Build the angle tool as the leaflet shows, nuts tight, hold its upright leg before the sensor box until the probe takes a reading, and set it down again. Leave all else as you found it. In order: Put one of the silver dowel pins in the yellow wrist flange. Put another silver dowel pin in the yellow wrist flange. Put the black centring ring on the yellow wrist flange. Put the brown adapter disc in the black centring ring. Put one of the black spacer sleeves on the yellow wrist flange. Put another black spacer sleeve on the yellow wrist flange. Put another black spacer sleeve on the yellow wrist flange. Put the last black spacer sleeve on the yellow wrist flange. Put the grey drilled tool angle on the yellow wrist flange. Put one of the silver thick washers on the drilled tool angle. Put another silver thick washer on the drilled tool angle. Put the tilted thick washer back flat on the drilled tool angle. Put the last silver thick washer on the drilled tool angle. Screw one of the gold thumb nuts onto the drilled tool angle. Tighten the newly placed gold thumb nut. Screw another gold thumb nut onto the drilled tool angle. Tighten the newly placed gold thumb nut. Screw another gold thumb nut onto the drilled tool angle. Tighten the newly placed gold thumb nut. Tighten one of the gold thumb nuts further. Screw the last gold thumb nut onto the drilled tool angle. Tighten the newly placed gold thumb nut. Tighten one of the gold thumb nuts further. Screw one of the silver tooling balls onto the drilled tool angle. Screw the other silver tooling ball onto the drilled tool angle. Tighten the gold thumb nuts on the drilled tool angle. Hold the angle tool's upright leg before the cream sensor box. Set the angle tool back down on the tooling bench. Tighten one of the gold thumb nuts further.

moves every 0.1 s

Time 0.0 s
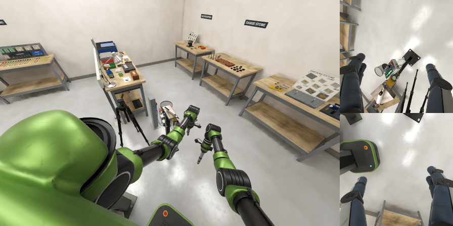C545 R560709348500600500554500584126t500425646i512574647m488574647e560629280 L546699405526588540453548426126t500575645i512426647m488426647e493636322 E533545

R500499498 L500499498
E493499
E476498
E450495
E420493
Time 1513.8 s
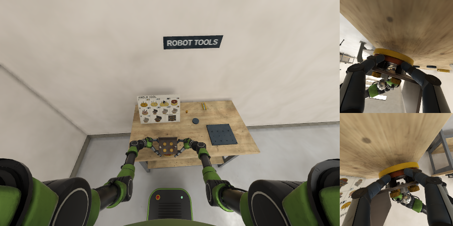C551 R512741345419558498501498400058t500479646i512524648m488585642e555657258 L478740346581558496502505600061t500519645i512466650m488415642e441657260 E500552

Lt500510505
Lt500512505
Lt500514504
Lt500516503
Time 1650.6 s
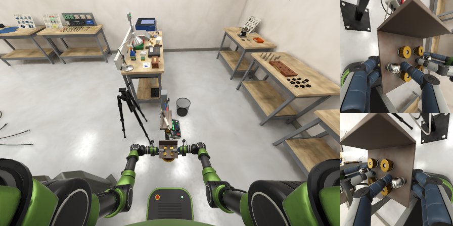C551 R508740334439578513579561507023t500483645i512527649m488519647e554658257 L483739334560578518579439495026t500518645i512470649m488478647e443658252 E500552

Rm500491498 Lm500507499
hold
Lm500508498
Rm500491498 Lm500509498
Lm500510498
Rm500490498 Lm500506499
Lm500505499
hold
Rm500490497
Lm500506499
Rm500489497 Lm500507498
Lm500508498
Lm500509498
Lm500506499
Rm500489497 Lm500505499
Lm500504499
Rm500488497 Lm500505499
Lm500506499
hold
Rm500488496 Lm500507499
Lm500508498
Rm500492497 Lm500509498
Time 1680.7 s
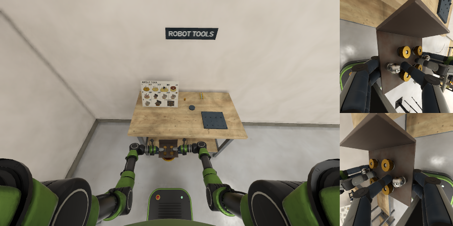C551 R508735334437577513577563507023t500482645i512524649m488520647e554658254 L483734334562576518578437496024t500519645i512475649m488480647e443658249 E500552

B510500500
B510500500
Ri500492498 B511500500
B511500500
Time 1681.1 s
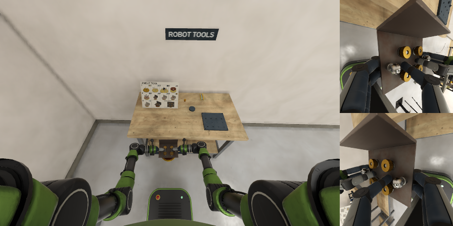C551 R507735334437577512578563507023t500482646i512524649m488520647e554658253 L483734334562576518578438495023t500518645i512476648m488481647e443658249 E500552

B511500500
B511500500
B511500500
B509500500
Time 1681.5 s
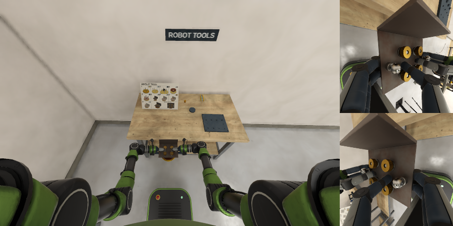C551 R508735334437577512578563507023t500482645i512524649m488520647e554658253 L483734333562577518578438495023t500518645i512476649m488481647e443658249 E500552

B508500500
B507500500
B507500500
B505500500
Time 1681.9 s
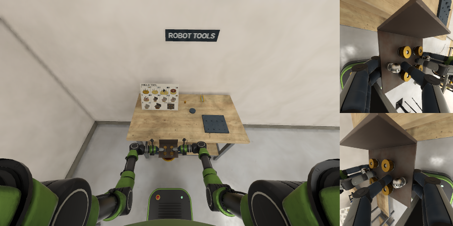C551 R508735334437577512578563507023t500482646i512524649m488520647e554658253 L483734333562577518578438495024t500518645i512475649m488480647e443658249 E500552

B503500500
B502500499
R501496498 B502500499
B507500500
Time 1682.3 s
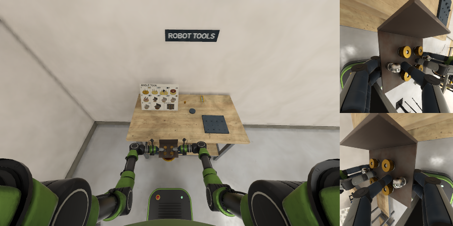C551 R508735334437577512578563507023t500482646i512524649m488520647e554658254 L483734334562577518578438495024t500518645i512474649m488480647e443658249 E500552

B516500500
B526500500
Li500510497 B535500500
B543500500
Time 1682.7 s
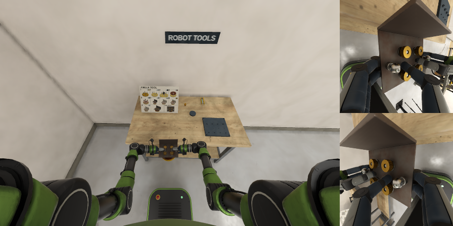C551 R508735335437577513578563507023t500482646i512524649m488520647e554658254 L483734335562577518578438495024t500518645i512475649m488480647e443658250 E500552

B550500500
B555500500
B558500500
B560500499
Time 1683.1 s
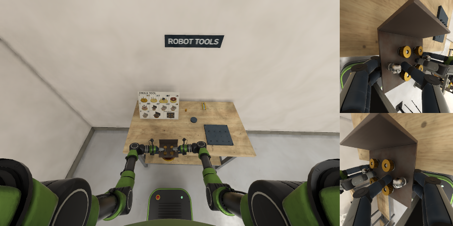C551 R507735334437577512578563507023t500482645i512524649m488520647e554658254 L483734334562577518578438496024t500518645i512474649m488480647e443658250 E500552

B559500499
B558500500
Li500511497 B554500500
B550500500
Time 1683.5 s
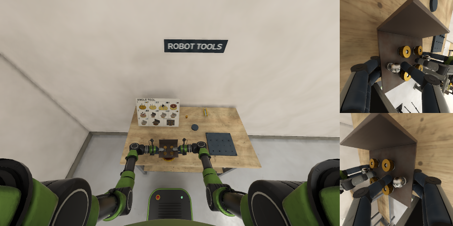C551 R507735333437577512578563507024t500482645i512525649m488520647e554658250 L483734333562577518578438496024t500518645i512474649m488480647e443658246 E500552

B543500500
B535500500
B525500499
B516500500
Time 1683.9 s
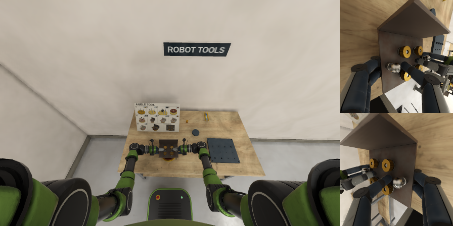C552 R507735333437577512578563507024t500482645i512525649m488520647e554658251 L483734332562577518578438496024t500518645i512474649m488480647e443658246 E500552

hold
hold
hold
hold
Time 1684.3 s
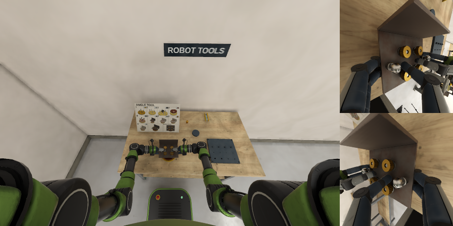C551 R507735334437577512578563507024t500482645i512525649m488520647e554658254 L483734334562577518578438495024t500518645i512474649m488480647e443658250 E500552

hold
hold
hold
Ri500491498m500498500 Li500511497
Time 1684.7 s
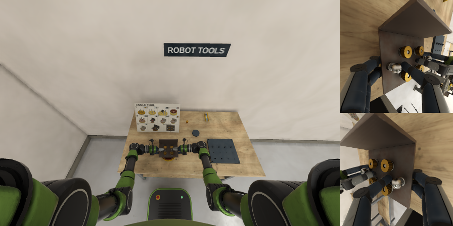C551 R508735334437577512578563507023t500482646i512526649m488519646e554658253 L483734333562577518578438496025t500518645i512472649m488480647e443658249 E500552

Rm500497500
hold
hold
Rm500496500
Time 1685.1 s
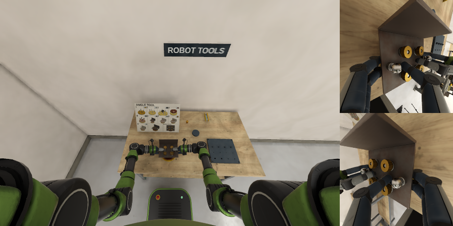C551 R508735334437577513578562507023t500482646i512526649m488519646e554658254 L483734334561577518579438496025t500518645i512472649m488480647e443658250 E500552

hold
R500499499500500500500 L500499499500500500500
Rm500496500
Rm500495500
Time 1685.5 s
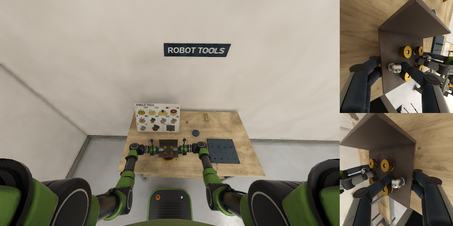C551 R508736334437576512577563506023t500482646i512526649m488519647e554658254 L483735333562576518578438496025t500518645i512471649m488480647e443658250 E500552

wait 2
R500497498m500494500
R499498498 L501498499
R499500498m500494499 L501499498
R499501498 L501501498
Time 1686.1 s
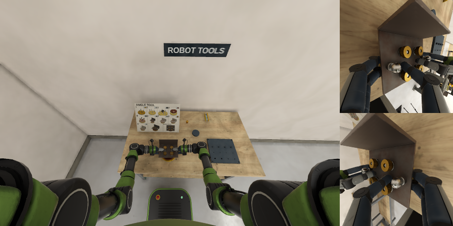C551 R508736334436576512577563506023t500482646i512526649m488519647e554658255 L483735334562576518578437496026t500518645i512471649m488479647e443658250 E500552

R499503497m500493499 L501503498
R499503497 L501504498
R498504498 L501504498
R498504498 L502504498
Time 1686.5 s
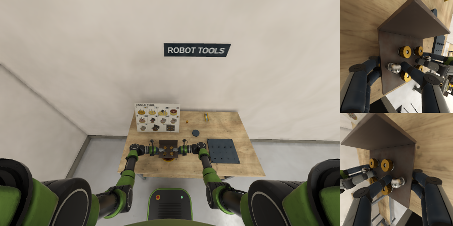C551 R508738334436576512577563506023t500482646i512526649m488519647e555658256 L483737333562576518578437496026t500517645i512470649m488479647e443658252 E500552

R498504498m500492498 L502504498
R498504498 L502503498
R498503498 L502503498
R498501498m500491498 L502502498
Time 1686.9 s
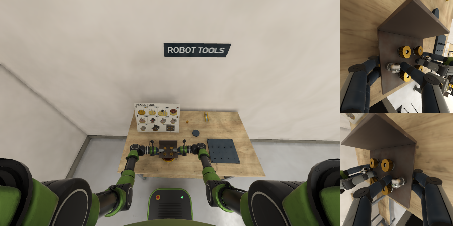C551 R508740334436576512577563506023t500482645i512527649m488519647e555657257 L483740333562576518578437496026t500517645i512469649m488478647e442658253 E500552

R498501498 L502502498
R498501498 L502502498i500513498
R498501498500499500500m500490497 L502502499501501500500m500506499
R498502498500499501500 L502503499501501499500m500507499
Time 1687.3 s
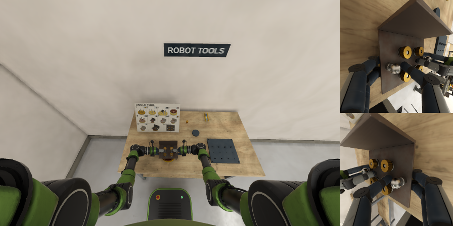C551 R507741334437576513577563506023t500482645i512525648m488519647e555657259 L483741334562576518578438496027t500518645i512470649m488478647e442658255 E500552

R498502498 L501503499m500509499
R498503499500499501500m500496499 L501503498500501499500m500510498
R498502499500499501500m500497500 L502502498500501499500m500511498
R498502498500499502500m500497500 L502502498500501498500m500509498
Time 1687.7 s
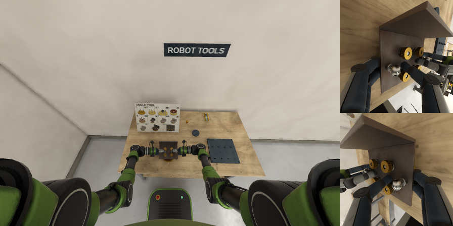C551 R507742334435575512576565507022t500482645i512523648m488519647e555657261 L483742334564575518577436495022t500518645i512476648m488481647e442658257 E500552

R499501498 L501502498499500498500m500504499
R500501498498500501500 L500501498498500498500m500503499
R499502499497499501500i500493499m500498500 L501501498496500499500
R499502499496499501500i500492498 L502502498495501499500m500504499
